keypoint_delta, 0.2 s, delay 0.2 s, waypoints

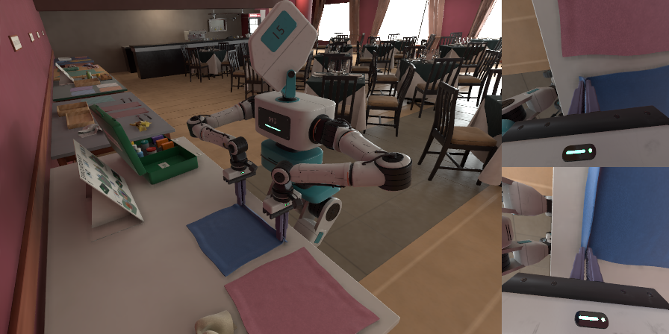R -64 676 941, 0 100 0, -83 0 -56, 6. L 85 675 725, 0 100 0, -83 0 -56, 4. Base. Camera 1500, -2 48 88, 100 3 0

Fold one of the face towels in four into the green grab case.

R463452475505500503498500498 L463452475505501504497501499 B500500500
